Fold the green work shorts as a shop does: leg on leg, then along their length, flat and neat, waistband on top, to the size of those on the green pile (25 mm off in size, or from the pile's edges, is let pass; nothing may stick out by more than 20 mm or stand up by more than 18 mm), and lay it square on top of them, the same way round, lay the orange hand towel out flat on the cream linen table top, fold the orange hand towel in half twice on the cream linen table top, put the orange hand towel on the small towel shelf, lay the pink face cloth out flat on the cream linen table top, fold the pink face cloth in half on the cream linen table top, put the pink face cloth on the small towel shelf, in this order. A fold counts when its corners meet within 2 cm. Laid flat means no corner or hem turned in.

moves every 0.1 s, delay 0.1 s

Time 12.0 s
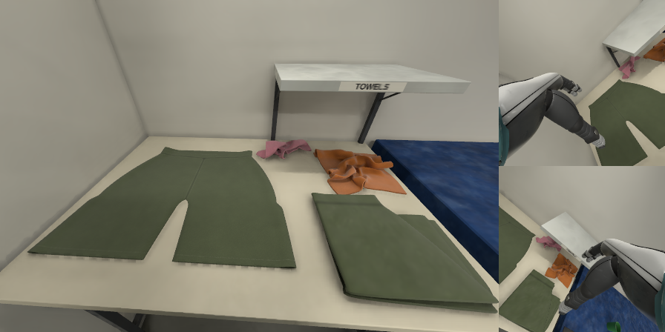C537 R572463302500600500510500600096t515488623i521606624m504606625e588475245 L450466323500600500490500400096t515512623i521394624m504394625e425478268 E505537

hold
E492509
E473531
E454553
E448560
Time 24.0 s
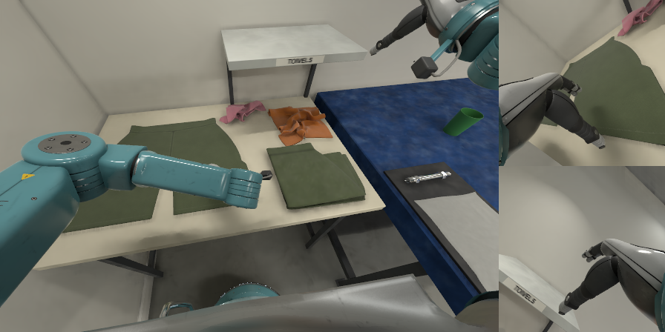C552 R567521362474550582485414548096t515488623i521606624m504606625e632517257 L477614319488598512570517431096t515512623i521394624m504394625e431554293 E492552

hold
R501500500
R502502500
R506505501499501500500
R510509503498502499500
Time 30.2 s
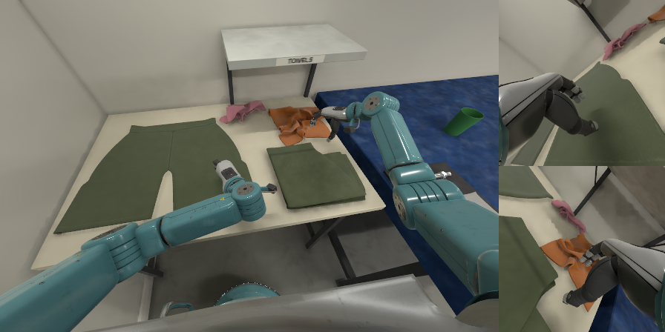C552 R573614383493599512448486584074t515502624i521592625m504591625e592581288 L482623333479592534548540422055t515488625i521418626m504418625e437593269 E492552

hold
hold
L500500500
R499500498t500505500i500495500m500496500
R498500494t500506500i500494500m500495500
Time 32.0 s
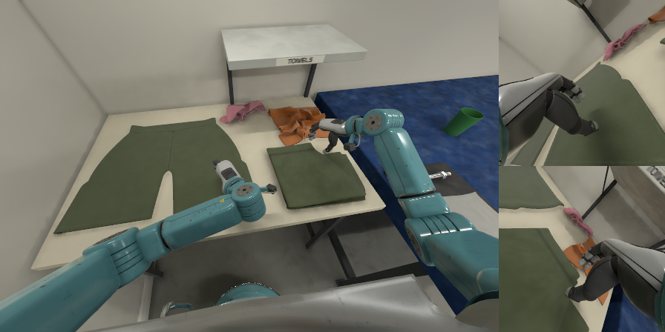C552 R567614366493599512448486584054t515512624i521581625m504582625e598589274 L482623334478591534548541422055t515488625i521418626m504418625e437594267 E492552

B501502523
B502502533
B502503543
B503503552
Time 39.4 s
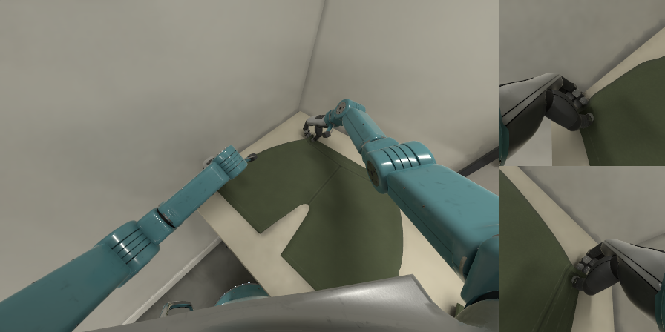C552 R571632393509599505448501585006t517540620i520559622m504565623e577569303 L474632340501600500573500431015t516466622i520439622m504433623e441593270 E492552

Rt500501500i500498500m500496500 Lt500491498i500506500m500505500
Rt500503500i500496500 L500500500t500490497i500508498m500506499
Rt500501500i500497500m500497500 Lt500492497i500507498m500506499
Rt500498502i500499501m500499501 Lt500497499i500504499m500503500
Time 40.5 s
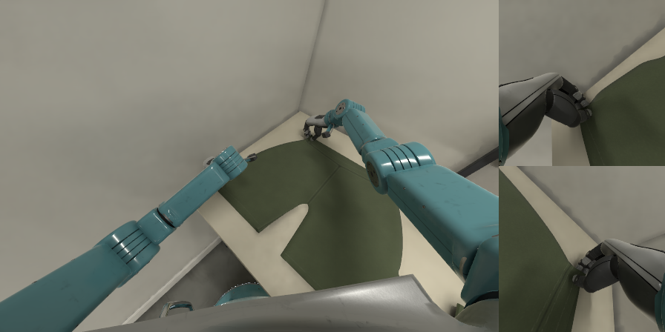C552 R571632394509599506447500585007t516538623i521560625m504561624e577569303 L473632340500600501573500431005t516463623i521444624m504441624e441593270 E492552

Rt500496501 Lt499504502
Li500498501
Ri500501500
Rm500500501 Lt499502501m500501501
Rt501507498i500494498m500496499 Lt500492497i500507498m500504499
Rt502520492i499485494m500492497 Lt502479491i499515494m500509497
Rt504531484i499478490m500488494 Lt504467483i499523489m500513494
Rt504529485i499480491 Lt504469483i499521489
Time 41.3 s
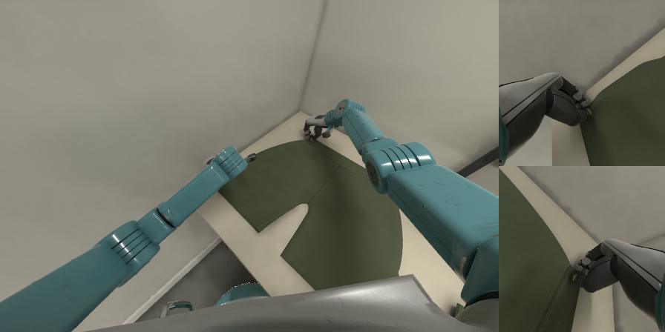C552 R571632393509599505448500585000t516541622i521556624m504557624e577569303 L473632340500600500573500431000t516460622i520446624m504444624e441592270 E492552

Rt504528485m500493497
Ri500479490m501493497 Lt504469483i499522489m501509496
Rt504528484i499478489m501492497
Rm501491497 Lt504469483i498523489m502509496
Rt504528484i499477489 Lt504468482m502510495
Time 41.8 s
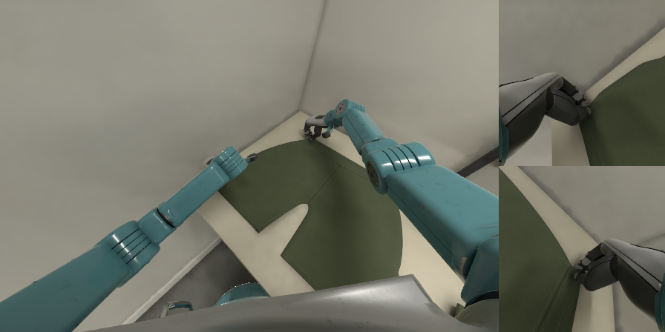C552 R571632393509599505447500585000t516544621i521557624m504554622e577569303 L473632340500600501573500431000t516459622i521446624m503448623e441593270 E492552

Rt504529484 Li498524488
R500498500501500501500 L501499500500501501500
R501495500i499477489m500491496 L502494499501502502500
R502489499502500503500i499476489 L504488497504503504500
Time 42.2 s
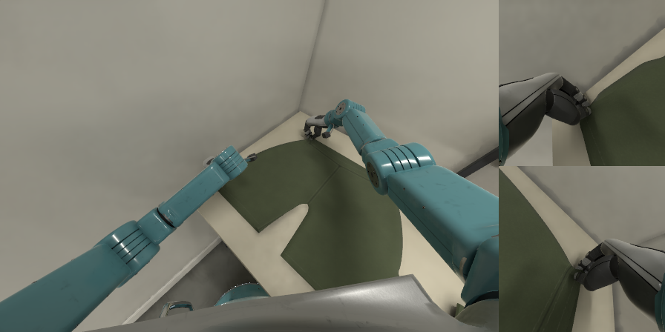C552 R571632393509599506447500585000t515544621i520557624m505553623e577570302 L473632340499600500572501431000t517459622i521447625m506448624e441592270 E492552

R503485497503499504500t505530483 L505483495505504505500t504467482e495498502
R504483496504498504500i498476488 L507482493505506505500
R506484495504498505500m501490495 L508482493505507505500
R506485494504498506500i498476488 L509483492505508505500i498524487m499510495
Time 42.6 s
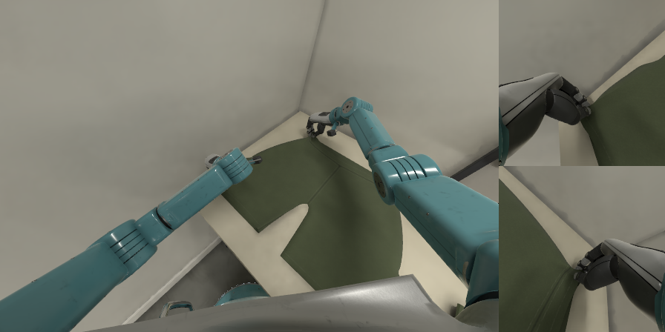C552 R572626392504599510446494584000t516544622i522556625m504552623e582574298 L475626338493600507568510427000t516458622i521447625m506449623e439592270 E492552

R507486494505498506500t504530483 L510484491505508504500
R506489495504498504500 L508489492504506503500
R505493496502499503500 L505493495503504502500t504467482i498525487
R502497498501499502500 L503497498
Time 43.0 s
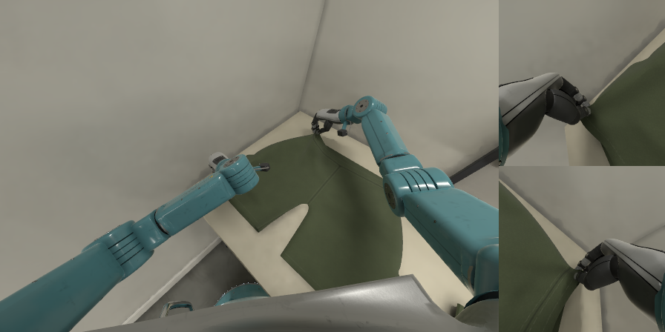C552 R574620390496599516445484582000t515544622i521556625m504552623e587578293 L479619335489598516558519421000t516458623i521447625m503449623e438592270 E492552

L501499499500500501500
Lt504466481i498526487m502510495
hold
hold
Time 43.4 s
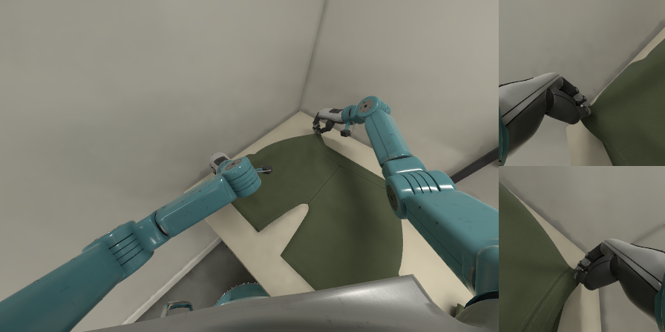C552 R574620390495598517444483581000t515544622i521556625m504552623e588578292 L480618334488598517557521421000t516458623i521447625m504449624e438592270 E492552

Li498526486
hold
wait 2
R501498500501500501500 L502497499501502500500
R502496499503500502500 L503493497502503501500
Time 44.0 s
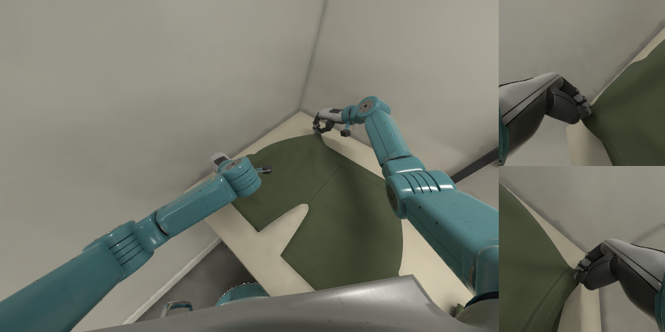C552 R574620390494598517444483581000t515544622i521556625m504552623e588578292 L480618334488598517557521421000t516459623i521448625m506450624e438592270 E492552

R503495498505499504500 L504489495503505502500
R503493497506498505500 L506486494504507502500
R504492496507498505500 L508484492504508502500
R504491496508498506500t505531482 L510483490504508503500
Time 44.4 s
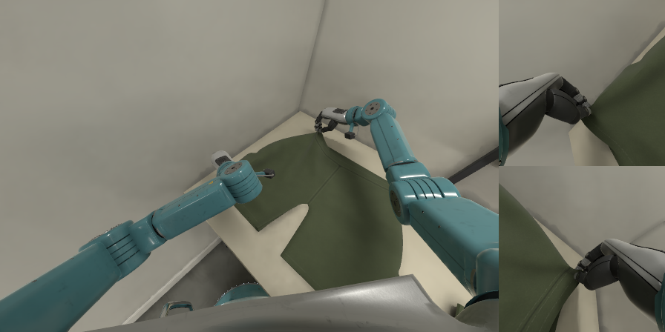C552 R575617389489596524444473579000t515544622i521556625m504552623e590580290 L482613332487596523549526417000t516459623i521448625m506450624e437592270 E492552

R505492496508498507500 L510482490505508503500m499510494e496495505
R505492496508498507500 L510482489505509503500
R504492496508498507500i498475487 L510482489504508502500
R504492496507499507500 L511482488503507502500
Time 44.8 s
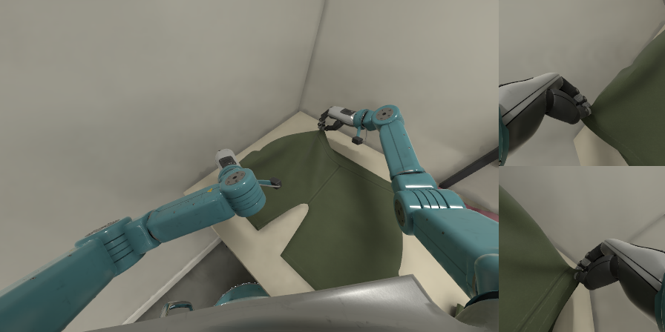C552 R577613387479591535445459573000t515544622i521556625m504552623e592584285 L486605328486594531537534414000t516459623i521448625m507450624e435590271 E492552

R505492496507499507500 L512482487504507501500
R505493496507498507500i497475488 L512483487504507501500
R504495496506498507500 L511485487503507501500e507504496
R504495497506499507500 L511486488502506501500e510508492
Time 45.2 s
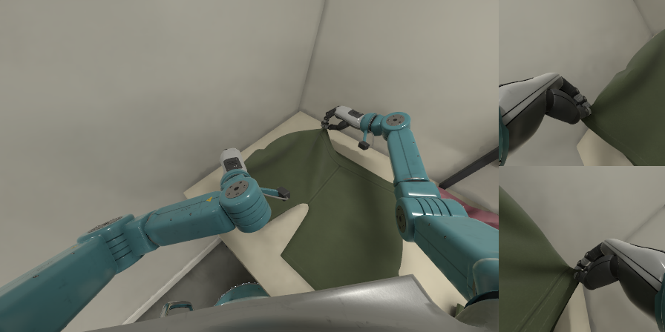C552 R578610386469584544449446567000t516545622i522556625m504552623e593586282 L491597322488592538528540413000t516459623i521448625m507450624e436590273 E492552

R503495498505499505500i497475487m501490495 L509489490502505501500e509507493
R502497499503499503500 L506493493502503501500e506504495
R501499500502499502500 L503497497e503502497
L501499499500501500500e501501499
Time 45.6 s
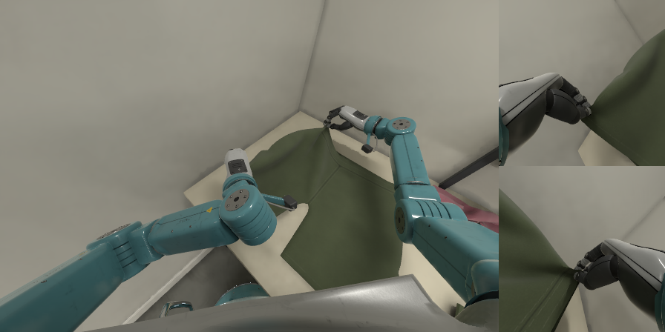C552 R579608385463579548451439563000t516544622i522555625m503551624e593587281 L494594319490591541522542412000t516459623i521448625m507450624e439592270 E492552

Rt504532482
R500499500
hold
hold
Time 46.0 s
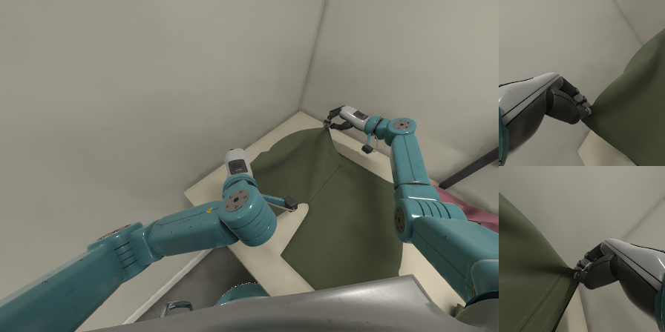C552 R579608385462579549452438562000t516545622i522555625m503551624e593587281 L494593319490591541521542412000t516459623i521448625m507450624e439592270 E492552

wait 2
B496498500
B488492500
Ri497474487 B478483500
B468476500
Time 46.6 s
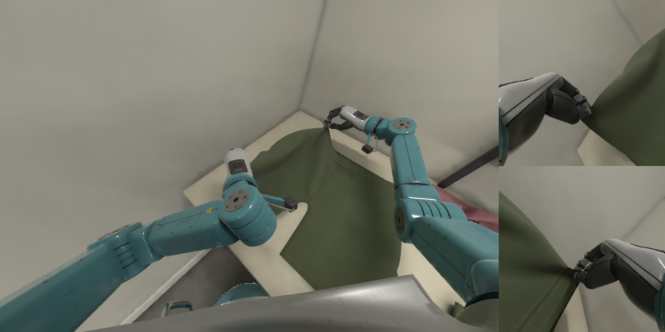C552 R579608385462579549451439562000t516545622i522556625m503551624e593587280 L495593319490591541522542412000t516459623i521448625m507450624e440592269 E492552

B460470500
B455466500
B452464500
B451463500
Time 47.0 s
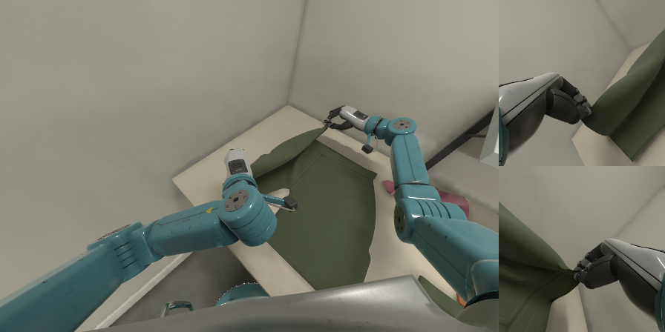C552 R579608385462579549451438562000t515545622i521556626m503551624e593587281 L495593319490591541521542412000t516459623i521448625m507450624e440592270 E492552

B453464500
B457468500
B464473500
B472478500
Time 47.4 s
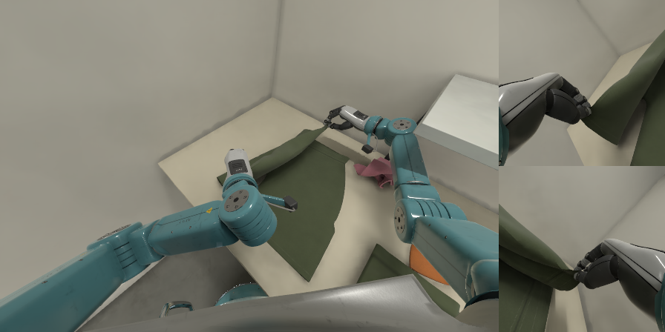C552 R579608386462579549452438562000t515545622i521556626m503551624e592587281 L494593319490591541521542412000t516459623i521448625m507450624e439593270 E492552

B481485500
B491493500
hold
hold
